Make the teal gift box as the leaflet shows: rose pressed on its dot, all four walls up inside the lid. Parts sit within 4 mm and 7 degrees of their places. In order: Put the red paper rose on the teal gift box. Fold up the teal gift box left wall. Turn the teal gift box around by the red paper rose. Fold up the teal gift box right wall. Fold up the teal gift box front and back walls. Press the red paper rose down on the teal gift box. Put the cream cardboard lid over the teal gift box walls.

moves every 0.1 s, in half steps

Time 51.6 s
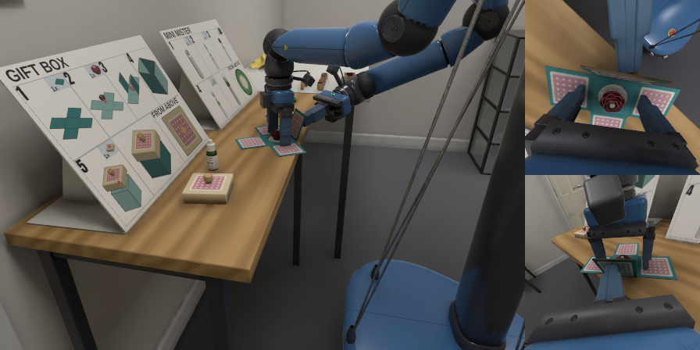C527 R524578481420526446444500583000e634519491 L509588478500600500528500404093e562515420

R481494493493490508500
R480494495493490508500
R480496495496492507500
R480498495497492505500
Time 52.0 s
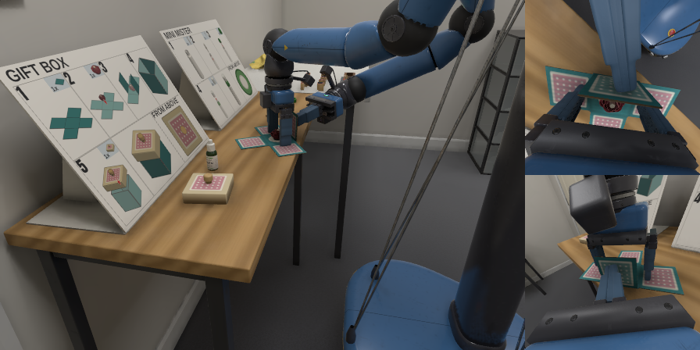C527 R520577480423518439438500578000e627521493 L509588478500600500528500404093e562515420

R482498494496490502500
R484496495499492502500
R488498497500492500500
R488498497500492500500
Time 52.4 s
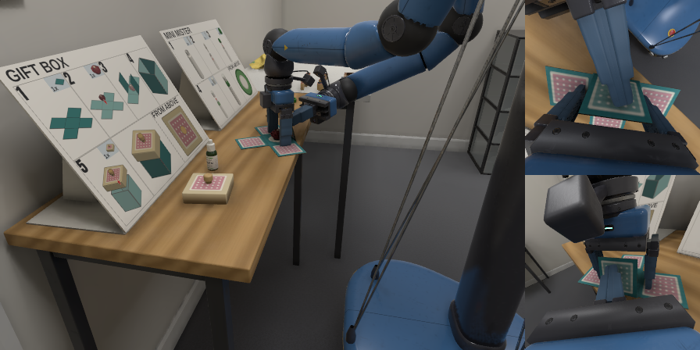C527 R516576479427516434433500574000e621522495 L509588478500600500528500404093e562515420

R489498498500494500500
R489498498500494500500
R492500498
R494502499500498500500
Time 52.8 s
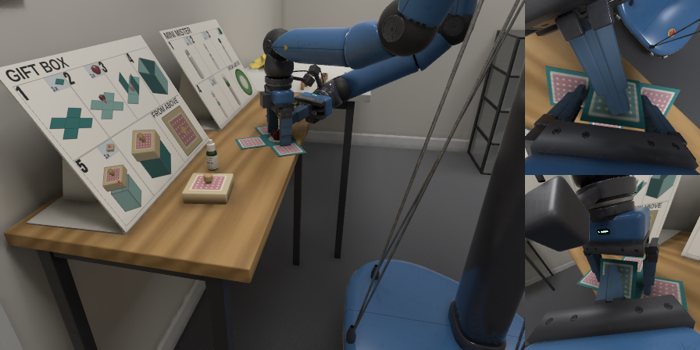C527 R514576478430516431430500571000e618522496 L509588478500600500528500404093e562515420

R494502499
R494500499
hold
hold
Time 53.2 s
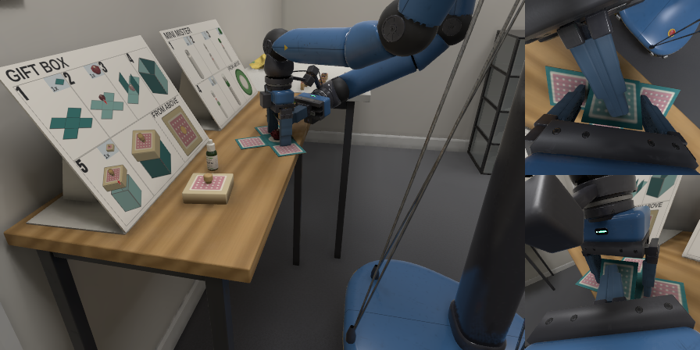C527 R513576478430516430429500571000e617522497 L509588478500600500528500404093e562515420

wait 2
R498500499
hold
R497500501
hold
